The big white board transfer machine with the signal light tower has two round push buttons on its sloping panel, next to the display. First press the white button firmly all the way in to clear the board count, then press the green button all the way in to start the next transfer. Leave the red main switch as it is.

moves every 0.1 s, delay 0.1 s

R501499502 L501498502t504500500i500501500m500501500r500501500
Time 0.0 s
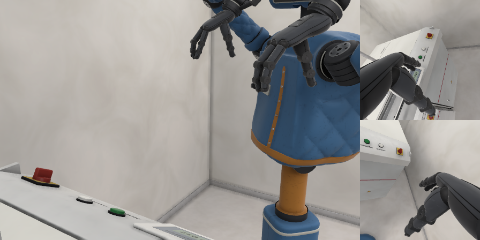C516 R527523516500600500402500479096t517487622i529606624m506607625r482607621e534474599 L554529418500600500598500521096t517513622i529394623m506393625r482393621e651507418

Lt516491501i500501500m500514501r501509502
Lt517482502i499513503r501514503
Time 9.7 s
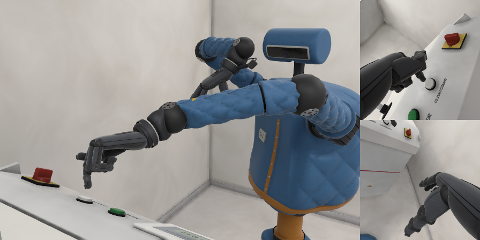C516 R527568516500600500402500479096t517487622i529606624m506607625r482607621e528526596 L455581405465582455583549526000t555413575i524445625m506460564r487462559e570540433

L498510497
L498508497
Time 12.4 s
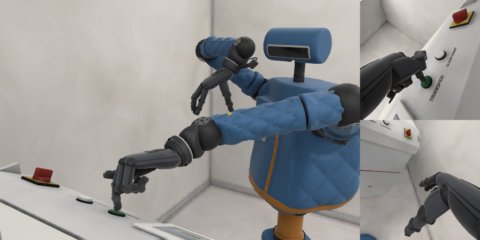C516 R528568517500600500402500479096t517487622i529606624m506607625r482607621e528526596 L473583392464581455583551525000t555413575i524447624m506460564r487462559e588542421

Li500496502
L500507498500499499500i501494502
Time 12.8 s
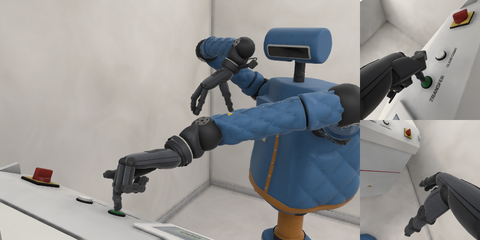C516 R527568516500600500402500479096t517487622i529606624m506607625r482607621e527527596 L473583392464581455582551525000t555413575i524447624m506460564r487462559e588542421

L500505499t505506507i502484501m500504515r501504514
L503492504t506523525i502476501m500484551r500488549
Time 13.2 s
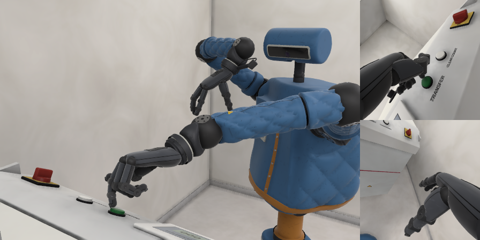C516 R526568516500600500402500479096t517487622i529606623m506607625r482607621e527527596 L474580393465582455583550526000t561433597i526425625m506450610r487455604e589540422

L512447517t457562527i502482499m500465514r496457517
L511446516t472545510i501489501m500474503r498478503
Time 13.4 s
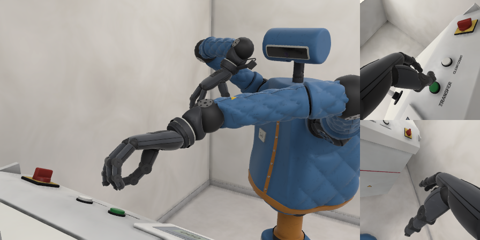C516 R527568516500600500402500479096t517487622i529606623m506607625r482607621e527527596 L475572396465582455583550526030t541466620i527412623m506428622r485425621e591537422

L508452511t487530501i501490502m500475501r498483500
L504462507t494523498i501491501m500479500r498480499
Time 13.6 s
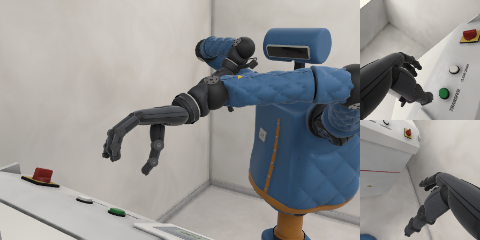C516 R527568516500600500402500479096t517487622i529606624m506607625r482607621e527526597 L478560399465582454583550526068t522493624i528406624m506412625r484412622e593532424

L502472504t495516498i501493500m500485500r499486499
L501484503i501494499
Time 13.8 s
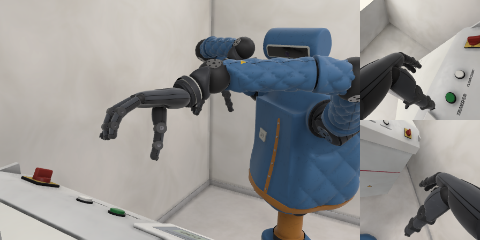C516 R527568516500600500402500479096t517487622i529606624m506607625r482607621e527526596 L478552400465582455583550526096t518510623i529397625m506396625r482397621e594528427

Lr500496500
hold
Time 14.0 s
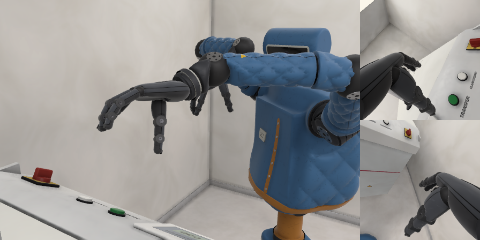C516 R527568516500600500402500479096t517487622i529606624m506607625r482607621e527526596 L478551400465582455583550526096t517512622i529395624m506393625r482396621e594528427

hold
hold
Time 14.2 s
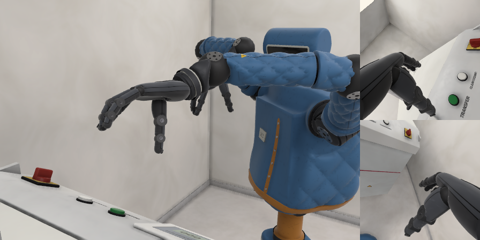C516 R527568516500600500402500479096t517487622i529606624m506607625r482607621e527526596 L478551400465582455583550526096t517513622i529395624m506393625r482393621e594528427

hold
hold
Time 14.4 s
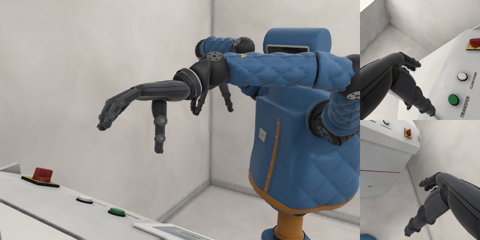C516 R527568516500600500402500479096t517487622i529606624m506607625r482607621e528526596 L478551400465582455583550526096t517513622i529395624m506393625r482393621e594528427

hold
hold
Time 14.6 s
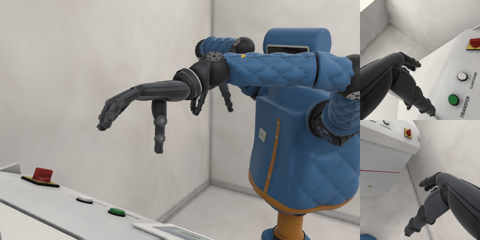C516 R527568516500600500402500479096t517487622i529606624m506607625r482607621e527526597 L478551400465582454583550526096t517513622i529395624m506393625r482393621e594528427

hold
